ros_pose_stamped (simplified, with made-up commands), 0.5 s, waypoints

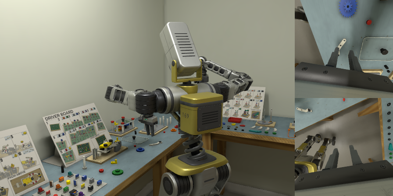R 353 -352 321, 0 0 -100, 38 -92 0, 33. L 452 -26 79, 4 -12 -99, 97 26 0, 29. Base. Camera -991 786 629, 86 -47 -19, -49 -87 -2
right_pose: {position: {x: 0.3526, y: -0.3525, z: 0.3212}, orientation: {x: -0.981, y: -0.196, z: 0.001, w: 0.000}}
right_gripper: {position: 0.0328}
left_pose: {position: {x: 0.4517, y: -0.0255, z: 0.0793}, orientation: {x: 0.608, y: 0.791, z: -0.037, w: 0.051}}
left_gripper: {position: 0.0289}
base: {forward: 0.0000, left: 0.0000, turn_left: 0.000}

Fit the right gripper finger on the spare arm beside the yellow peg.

left_pose: {position: {x: 0.4474, y: -0.0327, z: 0.0327}, orientation: {x: 0.745, y: 0.667, z: 0.000, w: 0.000}}
